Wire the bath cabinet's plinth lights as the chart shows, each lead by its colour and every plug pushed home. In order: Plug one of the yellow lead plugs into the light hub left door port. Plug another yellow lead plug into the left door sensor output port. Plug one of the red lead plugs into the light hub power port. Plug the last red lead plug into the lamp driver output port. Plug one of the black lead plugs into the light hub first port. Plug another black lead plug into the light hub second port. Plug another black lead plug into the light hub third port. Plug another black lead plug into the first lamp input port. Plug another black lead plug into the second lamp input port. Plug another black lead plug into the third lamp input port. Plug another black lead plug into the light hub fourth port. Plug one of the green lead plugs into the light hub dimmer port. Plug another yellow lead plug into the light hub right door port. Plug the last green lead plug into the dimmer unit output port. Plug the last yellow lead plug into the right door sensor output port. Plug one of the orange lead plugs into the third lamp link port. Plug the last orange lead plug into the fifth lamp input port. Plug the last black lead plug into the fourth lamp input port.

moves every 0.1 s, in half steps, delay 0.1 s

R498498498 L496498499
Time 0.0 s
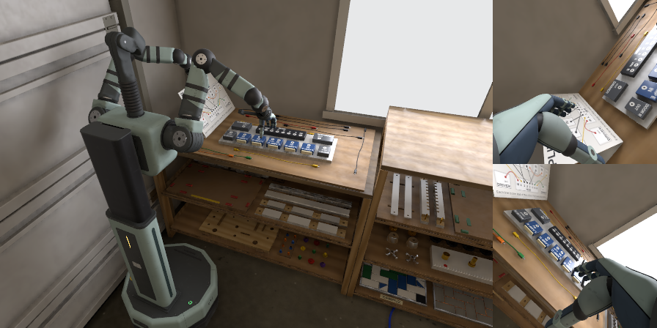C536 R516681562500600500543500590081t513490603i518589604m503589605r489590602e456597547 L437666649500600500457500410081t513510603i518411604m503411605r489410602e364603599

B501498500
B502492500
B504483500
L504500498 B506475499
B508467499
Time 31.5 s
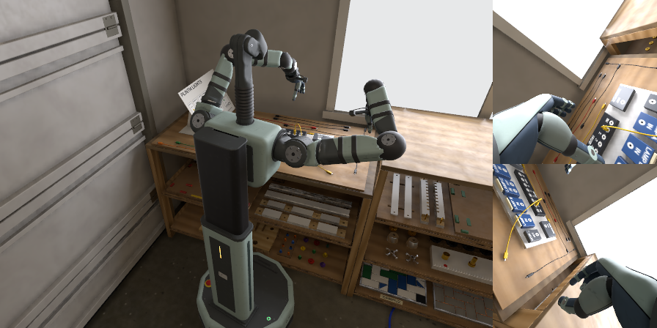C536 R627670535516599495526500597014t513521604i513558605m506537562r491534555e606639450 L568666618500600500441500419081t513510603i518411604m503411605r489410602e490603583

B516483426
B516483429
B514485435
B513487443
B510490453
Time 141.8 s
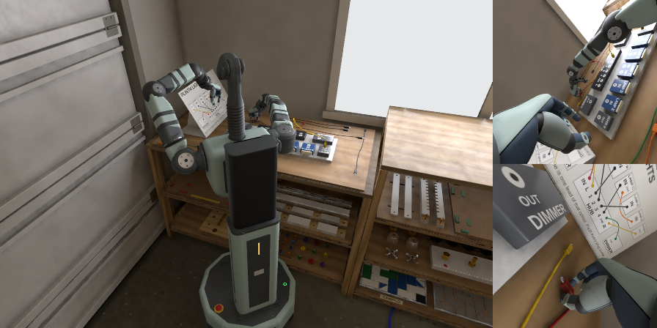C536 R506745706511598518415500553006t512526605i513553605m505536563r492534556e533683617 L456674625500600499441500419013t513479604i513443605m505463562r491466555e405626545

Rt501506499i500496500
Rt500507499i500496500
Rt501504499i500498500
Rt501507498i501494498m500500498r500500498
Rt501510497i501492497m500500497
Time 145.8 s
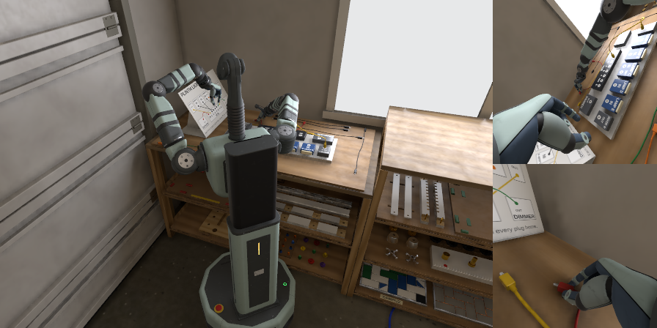C536 R511745707444582512520500598000t513532604i513549605m505537556r492535549e548673615 L456674625500600499441500419013t513479604i513443605m505463562r491466555e405626545

R501504496506504530500i501492497m500500498
R501504496506504528500m500500498
R499504496505502524500
R499504494504502518500
R499502494503500510500
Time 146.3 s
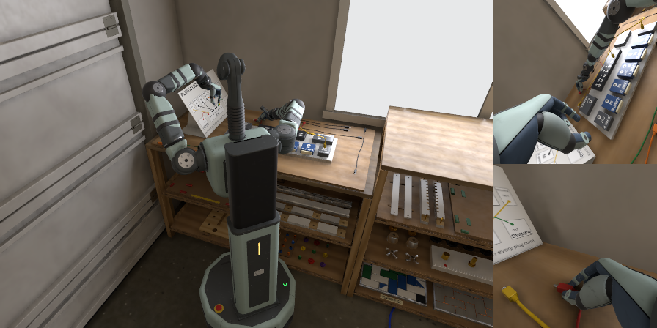C536 R511745707426565518523500597000t513531605i513549605m505537553r492536548e556680614 L456674625500600499441499419013t513479604i513443605m505463562r491466555e405626545

hold
hold
hold
hold
hold
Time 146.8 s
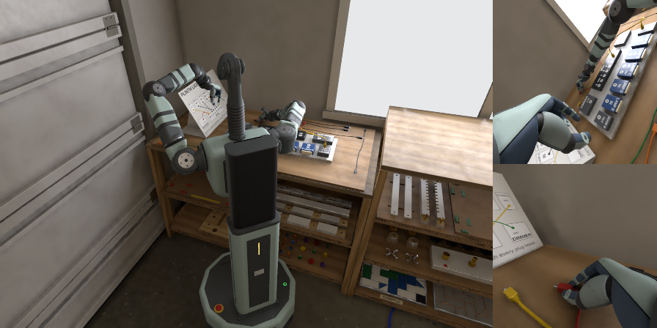C536 R511745707424563518523500597000t514532605i513550605m505537553r492536548e557682614 L456674625500600499441500419013t513479604i513443605m505463562r491466555e405626545

hold
hold
Rt498507498r500500499
hold
hold
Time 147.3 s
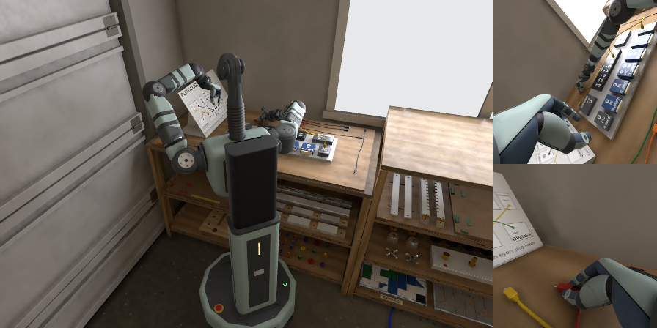C536 R511745707424563518523500597000t514532605i513550605m505537553r492536547e557682614 L456674625500600499441500419013t513479604i513443605m505463562r491466555e405626545

hold
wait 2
Rt499516493i503482492m500500501r500500501
Rt501528485i506470484
R500498498t503536478i508464476
R503482496502498498500t504536478
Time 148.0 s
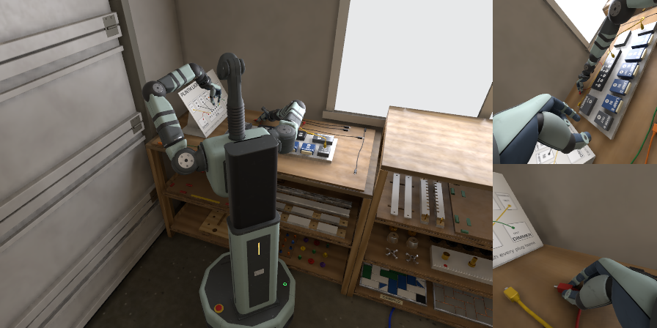C536 R511745707424563518523500597000t513532604i513549605m506537554r492536547e557682614 L456674625500600499441500419013t513479604i513443605m505463562r491466555e405626545

R507464493505496493500t504536477i508465475m500501499
R515446488509492491500t504530483i506470481r500500499
R520436481511488489500t508523489i504477488m500501498r500501498
R527440478512484486500t514514496i501491496
R533450478514482484500t510502501i498508506
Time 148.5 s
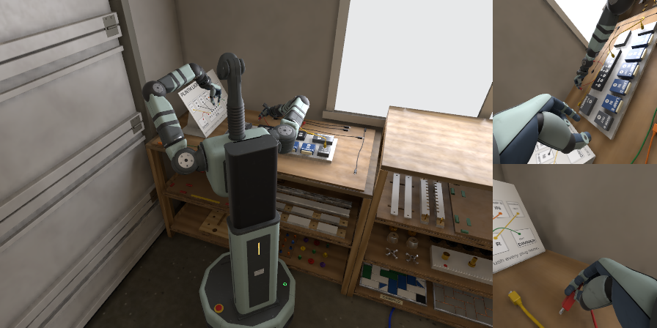C536 R515736705427566517518494598000t503547597i517527594m506539553r492536547e562673611 L456674625500600499441499419013t513479604i513443605m505463562r491466555e405626545

R539458477516480482500t508502501
R541458477518480482500i498509507r500500501
R543462474518480482500i499507505m500498500
R547464472516480482500t506503499i499506504e535486475
R547468472516480482500i499506504
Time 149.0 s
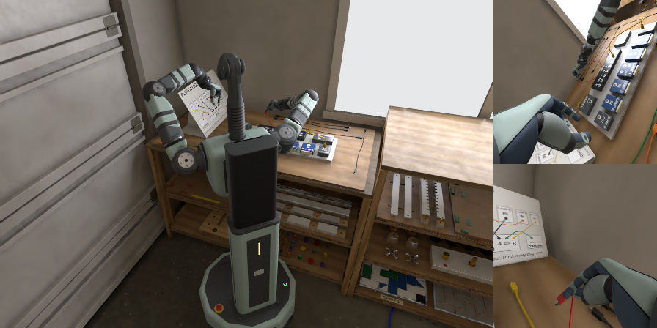C536 R525725699436575516498478597000t508548598i517526595m505540553r492537546e570664605 L456674625500600499441499419013t513479604i513443605m505463562r491466555e405626545

R549472472516480482500t505504498i500505503
R547476472516478482500
R543480472516480482500t505505497i499504502
R541484475518480482500i499504503
R541488473518480482500t505506497
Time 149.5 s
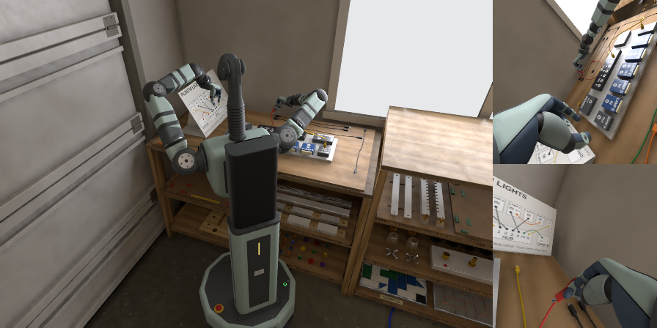C536 R540718692448584517473465590000t510548598i517526594m505539553r492537547e580660597 L456674625500600499441499420013t513479604i513443605m505463562r491466555e405627545

R541490471516480482500i500504503
R541490471516480482500t505506497i500503502
R541492471516480482500t505507496i500502501
R541490471516480482500
R541488471518480482500t504508495i500502501
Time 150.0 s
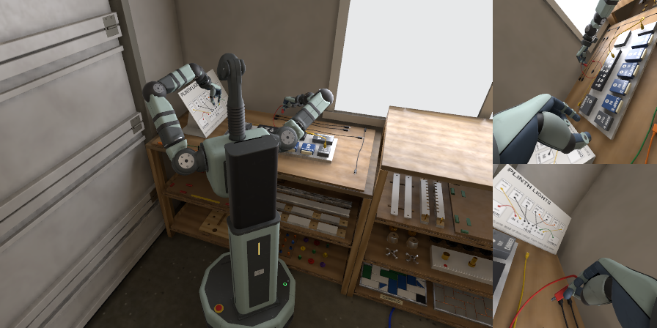C536 R550717686458588521453459578000t510549598i517526594m505539553r492537547e584659592 L456674625500600499441499419013t513479604i513443605m505463562r491466555e405627545

R541488471518480482500t504508496
R540490467516480482500i500501501
R540492465516480482500t504509495
R538494465516480482500i500499500
R536494465516480482500t503503498i499505503m500499499
